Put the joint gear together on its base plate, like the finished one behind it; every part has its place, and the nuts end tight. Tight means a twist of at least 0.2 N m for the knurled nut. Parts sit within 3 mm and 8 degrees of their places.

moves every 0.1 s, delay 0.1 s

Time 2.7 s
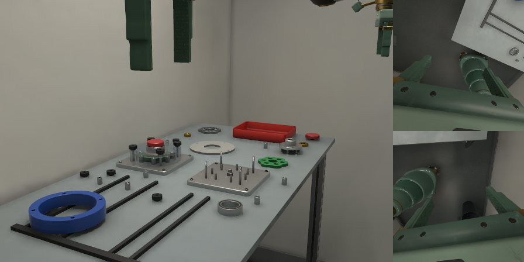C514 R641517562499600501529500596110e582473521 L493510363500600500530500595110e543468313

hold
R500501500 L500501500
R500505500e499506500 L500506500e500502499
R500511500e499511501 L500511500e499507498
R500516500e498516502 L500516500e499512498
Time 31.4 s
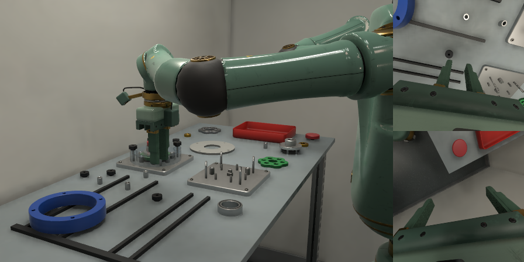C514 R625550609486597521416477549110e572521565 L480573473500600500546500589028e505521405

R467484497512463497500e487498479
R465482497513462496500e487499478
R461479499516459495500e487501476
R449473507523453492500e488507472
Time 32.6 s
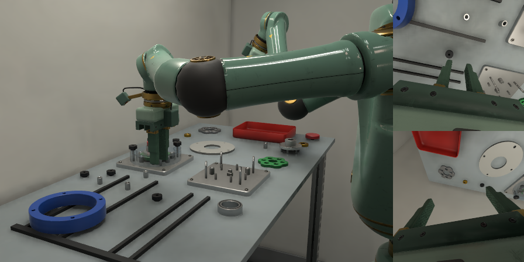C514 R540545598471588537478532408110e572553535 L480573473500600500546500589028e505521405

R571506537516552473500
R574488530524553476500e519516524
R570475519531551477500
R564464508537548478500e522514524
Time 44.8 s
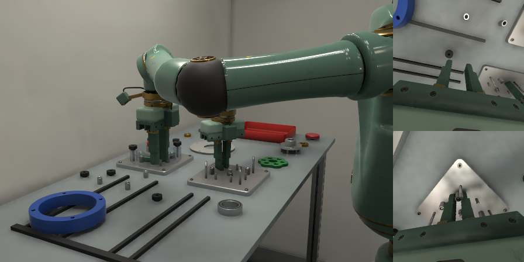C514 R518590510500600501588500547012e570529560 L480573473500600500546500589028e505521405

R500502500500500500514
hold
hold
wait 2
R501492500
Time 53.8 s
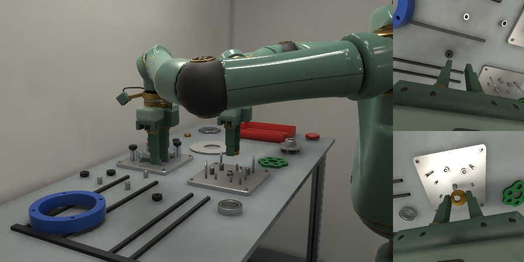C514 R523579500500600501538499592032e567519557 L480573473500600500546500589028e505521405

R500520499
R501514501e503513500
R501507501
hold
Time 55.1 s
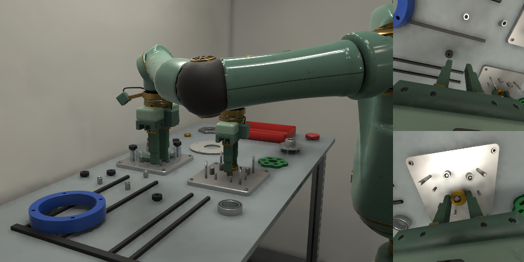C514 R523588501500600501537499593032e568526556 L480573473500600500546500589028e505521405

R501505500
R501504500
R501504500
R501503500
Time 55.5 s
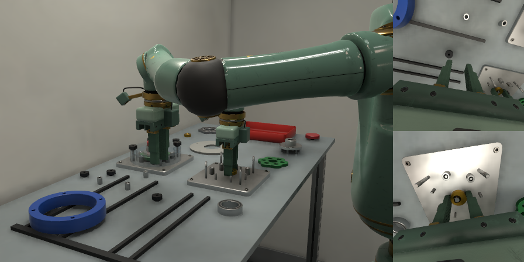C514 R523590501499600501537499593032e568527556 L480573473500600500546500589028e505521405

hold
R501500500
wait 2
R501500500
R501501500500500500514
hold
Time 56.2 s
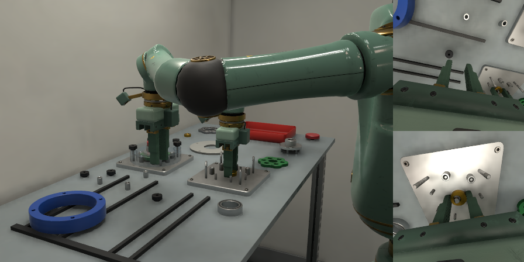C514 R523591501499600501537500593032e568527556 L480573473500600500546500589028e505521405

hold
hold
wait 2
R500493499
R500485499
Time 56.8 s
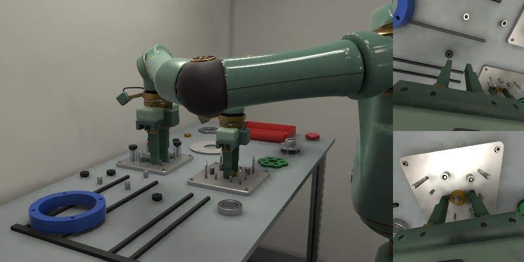C514 R523591501499600501537499593046e568527556 L480573473500600500546500589028e505521405

R501475499
R501469501
R499465508500501500500
R497467518
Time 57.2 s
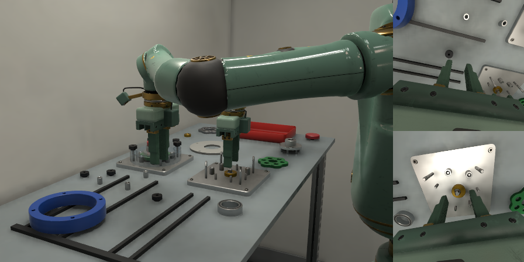C514 R523580501499600501537500593046e568519558 L480573473500600500546500589028e505521405

R494478531500503500500e509488518
R493492541500504499500
R491499547500504499500
R490500547500504500484
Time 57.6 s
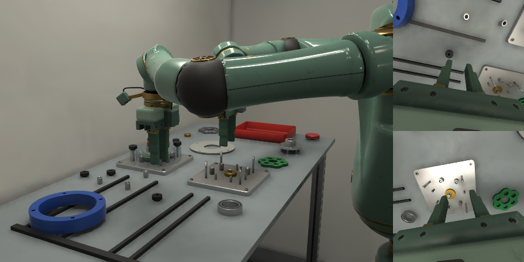C514 R520572515500600500541500591046e573515566 L480573473500600500546500589028e505521405

R490499547500504500500
R490498547500504500500
R489499549501504500500
R490500548501504500500
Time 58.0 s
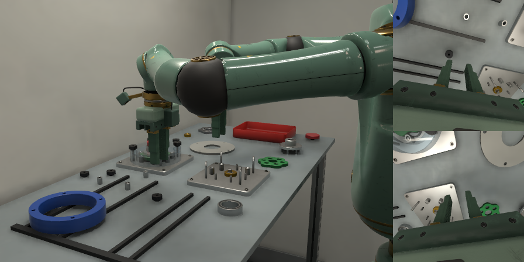C514 R515572535500600500547500589030e578513573 L480573473500600500546500589028e505521405

R492499545500503500500e508501510
R493499541500503501500
R494499536501503501500
R495498530501503500500
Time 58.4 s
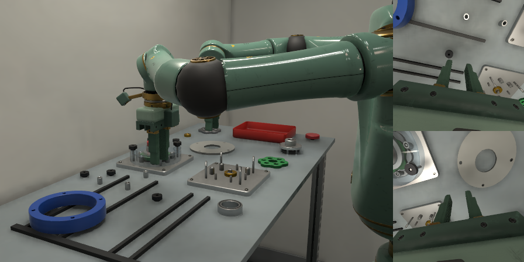C514 R512572554500600500551500586030e581513577 L480573473500600500546500589028e505521405

R496499522
R497499515
R499499508
hold
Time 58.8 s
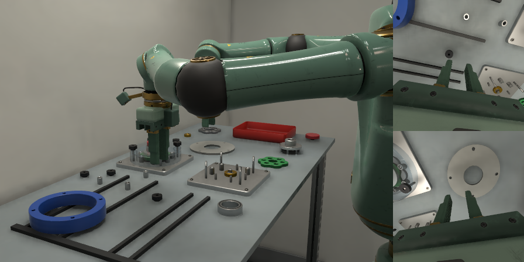C514 R510572563500600500553500585030e581513577 L480573473500600500546500589028e505521405

hold
hold
hold
R500499500 L501499500
L501498500e499504500
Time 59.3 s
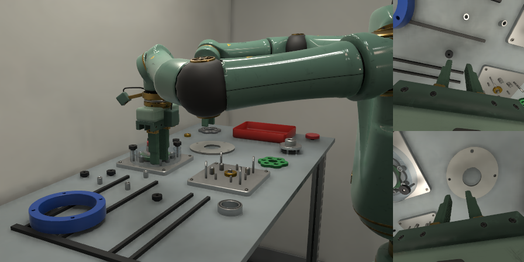C514 R510572563500600501553500585030e581513577 L480573473500600500546500589028e505521405

Re500504503 Le498506500
R500499500e500506505 Le497506499
Re500506506 Le496505499
R501498499500501500500e499507507 Le495506499
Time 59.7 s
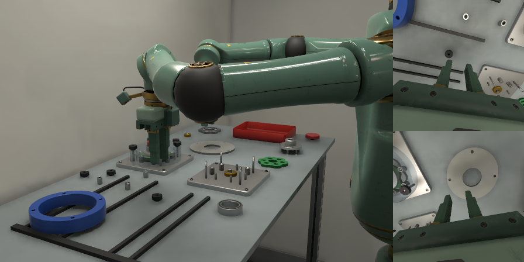C514 R510572563500600501553500585030e580515578 L480573473499600500546500589028e504524405

Re499507508 Le494507499
R501498499500500500500e499508508 Le493508499
Re498509508 L500498500e493508499
Re498509507 Le493508499
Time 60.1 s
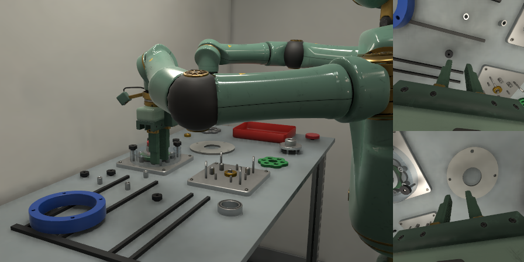C514 R510571563499600501553500585030e580519582 L480573473499600500546500589028e501527404

Re497510507 Le493508499
Re497510507 Le493509499
R500500500e497510507 Le493509500
Re497509506 L501500500e494508500
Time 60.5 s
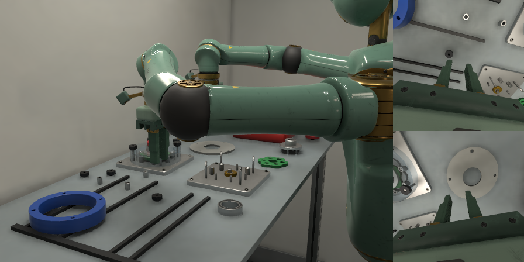C514 R510571563499600501553500585030e579523585 L480573473499600500545500589028e498531404

Re497509505 Le494507500
Re497508505 Le495506500
R501500500e497507504 Le495506501
R501501500e498506503 L500500499e496505501
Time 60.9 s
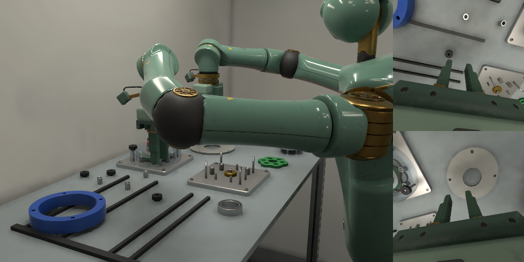C514 R510572563499600501553500585030e577527587 L480573473499600500546500589028e495534404

Re498505502 Le497504501
L501501500
hold
L501500500
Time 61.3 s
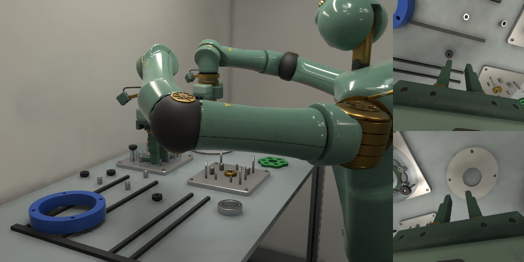C514 R510572563499600501553500585030e577528588 L480573473499600500546500589028e495535404

hold
hold
hold
hold
hold
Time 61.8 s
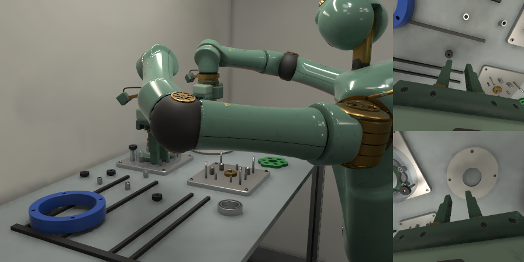C514 R510572563500600501553500585030e577528588 L480573473500600500546500589028e495535404

B503500500
B507500500
B510500500
B512500500
B514500500
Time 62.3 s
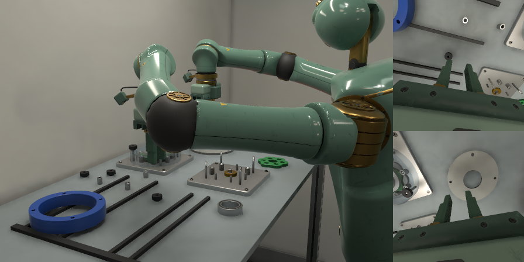C514 R507572565500600501553500585030e574528589 L477573474500600500546500589028e491535406

B516500500
B516500500
B515500500
B514500500
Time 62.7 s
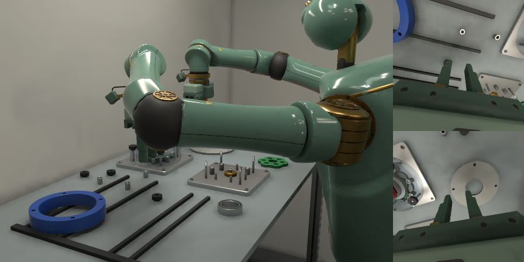C514 R501572568500600501553500585030e568528592 L471573477500600500546500589028e485535409

B512500500
B509500500
B506500500
hold
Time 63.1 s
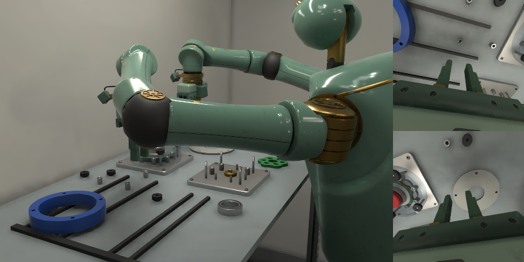C514 R497572570500600501553500585030e564528594 L467573479500600500546500589028e482535411

hold
hold
R497502502500502500500 L498504500500502500500
R492506504500504500500 L494511501500504500500
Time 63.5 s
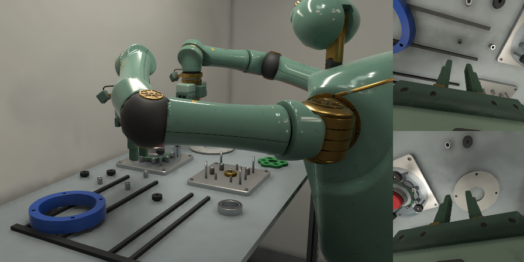C514 R497572570500600501553500585030e564528594 L467573480500600500546500589028e482536411

R487509507500506500500 L490518503500506500500
R482511511500508500500 L487522505500508500500
R477514514500511500500 L486524506500509500500
R474516516500513501500 L488525505500509500500
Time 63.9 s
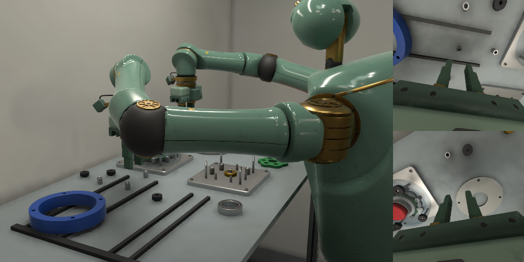C514 R490576574500600500562500579030e558531590 L462581481500600500555500584028e481543414

R474517516501513501500 L492522503500506501500
R475517515501512501500 L497518501
R479516512501510501500 L499514500
R484516510501508501500 L500510499
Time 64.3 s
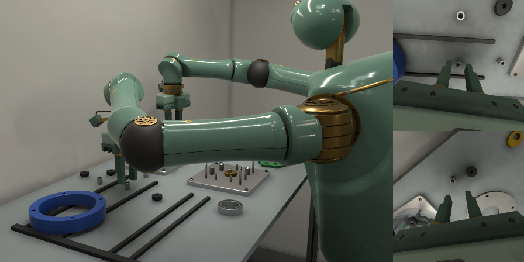C514 R479584580500600500575500566030e550535581 L459591482500600499560501580028e481548415

R491516507 L501504499
R496515503
R499512501500500500500 L501499500
R500509500
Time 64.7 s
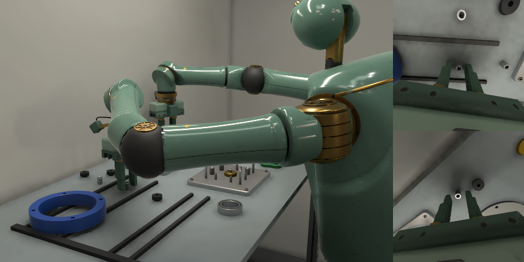C514 R476590583500600501579499562030e547539578 L459593482499600500560501580028e481549414

hold
hold
hold
R501499499500500501470 L501500500501500500472
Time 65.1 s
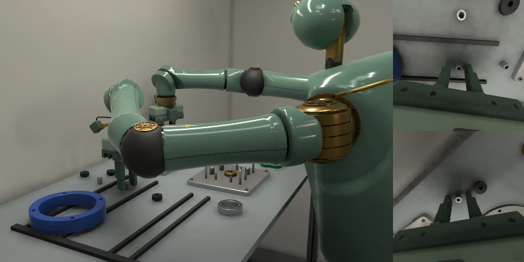C514 R476592583500600501579499562030e547540578 L459593482499600500560501580028e481549414

hold
R501500500 L500499499500500500500
L500499499
hold
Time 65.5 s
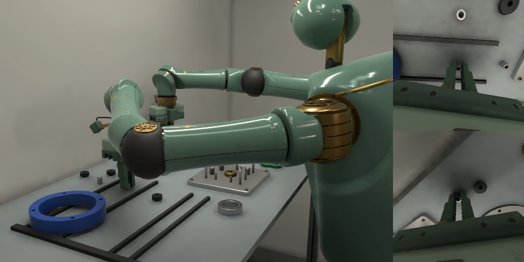C514 R476592583499600501579500562012e548540579 L459593482500600500560500580012e481549414

hold
hold
L501499500
hold
L501498500
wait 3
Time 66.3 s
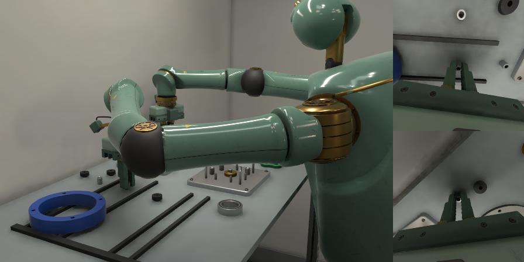C514 R476592583499600501579500562012e548540579 L459592482500600500560500580012e481549414

R500493500 L501494500
R501485500 L501487499
R501475499 L502478499
R502469499 L502471500
R507463496 L503464501e500480504
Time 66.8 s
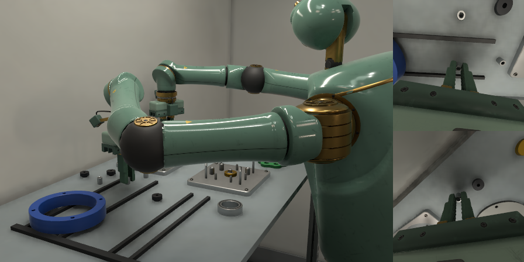C514 R476585583499600501579500562012e548534578 L459586482499600500560500580012e480544414

R513462493 L507462502
R526473488500499499500e522487525 L522472504
R538489484500498499500 L535487506
R544498482499497499500 L542495509
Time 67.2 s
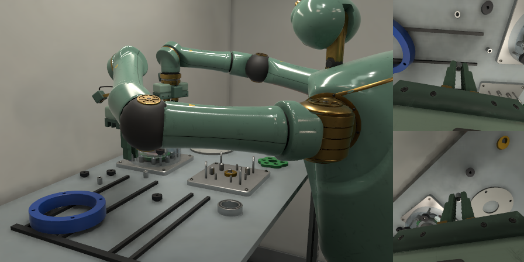C514 R483573579499600502578499562012e557529588 L466573483499600500560500580012e481536415

R546498480499497499500 L544496509
R546499479499498499500 L545499508
R545501480499498499500 L545501508
R541501482499498499500e523507516 L545501509
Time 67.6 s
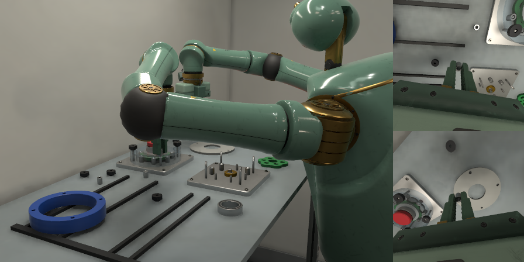C514 R502572571499600501576500565012e570529599 L483572487499600500560501580012e481532417

R539500482500498499500 L547500508e500493514
R533499485500498499500 L545500507
R527501488 L543502507
R520500491499499499500 L538505507
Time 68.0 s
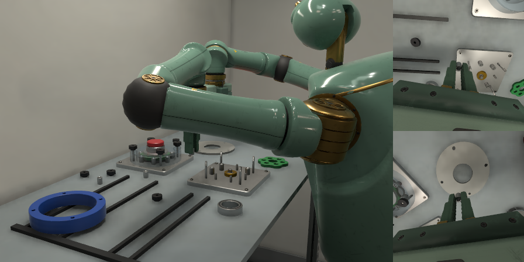C514 R517572564499600502574499568012e577531604 L502573491499600500560501580012e481528424

R515500493 L533510505
R508499497 L520517502
L507521501
L502519500e497519501
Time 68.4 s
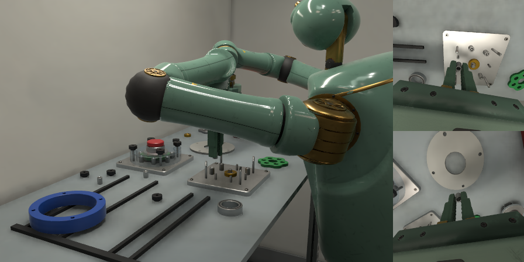C514 R522572563500600501573499568012e579532605 L514578493499600500560501580012e480531429

L501514499
L501507499
hold
hold
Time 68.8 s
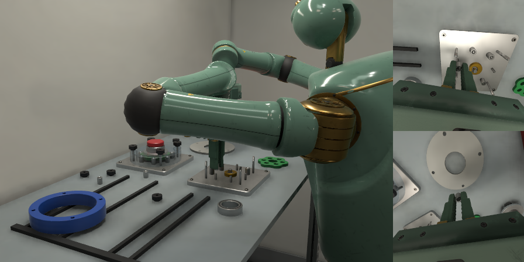C514 R522572562500600501573499568012e579531605 L514584493500600500560500580012e480535429

hold
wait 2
L500500499
L500501499
L500502499
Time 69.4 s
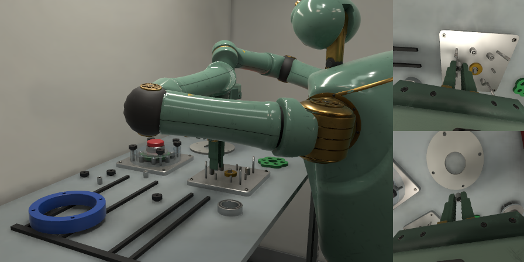C514 R522572562500600501573499568012e579531605 L514584492500600500560500580012e480535429

L500502498
L500501498
hold
L500500500
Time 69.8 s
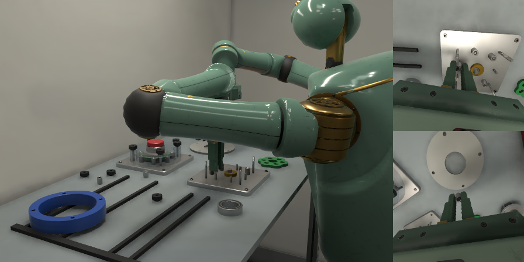C514 R522572562500600501573499568012e579531605 L513585492500600500560500580012e480535428

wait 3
L501500499
L501501499
L501503499
L501504499
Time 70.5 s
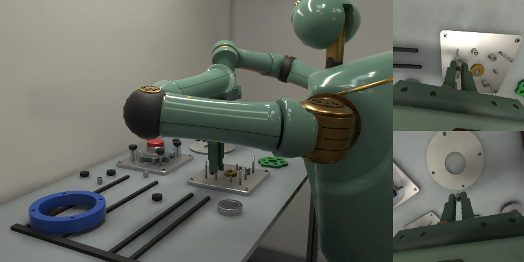C514 R522572562500600501573499568012e579531605 L513586492500600500560500580012e480536428

L500505499
L500505500
L500506499
L500505499
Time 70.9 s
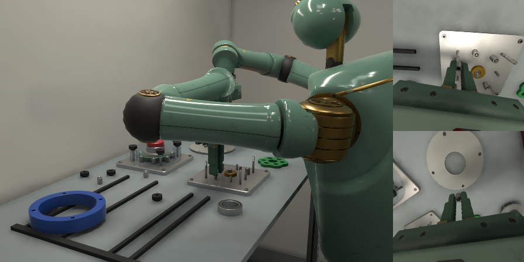C514 R522572562500600501573499568012e579531605 L513588492500600500560500580012e480538428

L500504499
L500504499
hold
L500502499
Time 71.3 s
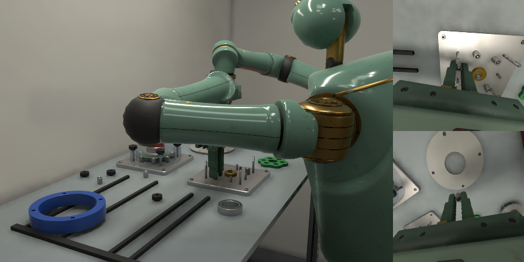C514 R522573563500600501573499568012e579531605 L513590492500600500560500580012e480539428

hold
hold
hold
L500500499500500500515
hold
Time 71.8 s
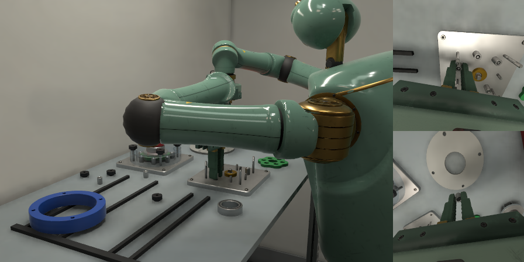C514 R522572563500600501573499568012e579531605 L513590492500600500560500580022e480539428

hold
L501499500
hold
hold
hold
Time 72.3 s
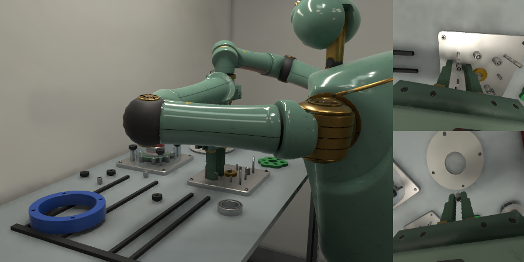C514 R522572562500600501573499568012e579531605 L513590492500600500560500580027e480539428

L501492500
R501500498 L501484500
R501500495 L501477500
R502500490500501501500 L499472499
